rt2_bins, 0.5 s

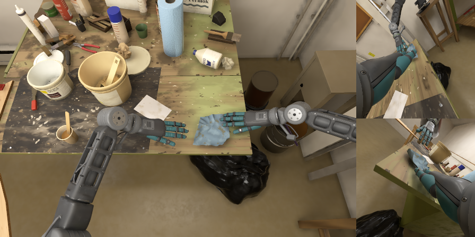R 565 -16 765, 12 16 -98, 12 98 17, 32, tips 55 104 75, 28 146 93, 4 156 98, -17 144 98. L 493 333 841, 11 -8 -99, -6 99 -8, 29, tips 56 -104 74, 27 -144 97, 4 -153 102, -18 -145 97. Base. Camera 193 232 1587, 46 4 -89, 1 -100 -4

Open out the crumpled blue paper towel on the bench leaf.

0 128 128 128 128 128 128 211 128 128 128 127 128 129 129 125 130 128 129 128 128 128 128 128 128 128 178 128 128 128 128 128 128 128 128 128 128 128 128 128 128 128
